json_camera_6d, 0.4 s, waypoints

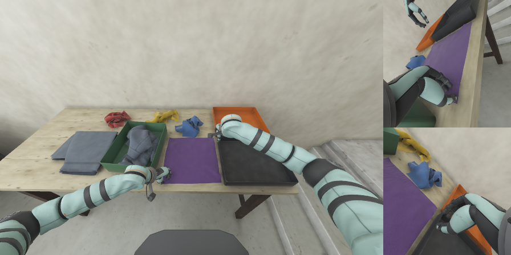R 137 53 668, 0 71 70, 0 -70 71, 22, tips 13 22 105, 18 56 105, 4 57 105. L -127 253 619, 0 71 70, -64 54 -55, 16, tips 13 -25 104, 18 -54 105, 3 -54 105. Base. Head 0 40. Camera 1427, 0 -71 -70
{"right": {"position": [0.137, 0.053, 0.668], "rotation": [-1.000, 0.001, -0.004, -0.004, -0.701, 0.714], "gripper": 0.022, "thumb": [0.013, 0.022, 0.105], "index": [0.018, 0.056, 0.105], "middle": [0.004, 0.057, 0.105]}, "left": {"position": [-0.127, 0.253, 0.619], "rotation": [0.769, 0.451, -0.454, -0.640, 0.541, -0.546], "gripper": 0.016, "thumb": [0.013, -0.025, 0.104], "index": [0.018, -0.054, 0.105], "middle": [0.003, -0.054, 0.105]}, "base": [0.000, 0.000, 0.000], "head": [0.000, 0.699]}

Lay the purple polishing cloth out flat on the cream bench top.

{"right": {"position": [0.136, 0.053, 0.668], "rotation": [-1.000, 0.001, -0.004, -0.004, -0.701, 0.714], "gripper": 0.023, "thumb": [0.013, 0.022, 0.105], "index": [0.018, 0.056, 0.106], "middle": [0.004, 0.057, 0.105]}, "left": {"position": [-0.132, 0.206, 0.526], "rotation": [0.939, 0.240, -0.246, -0.344, 0.657, -0.671], "gripper": 0.040, "thumb": [0.013, -0.013, 0.105], "index": [0.017, -0.066, 0.105], "middle": [0.004, -0.066, 0.105]}, "base": [0.000, 0.000, 0.000], "head": [-0.001, 0.699]}
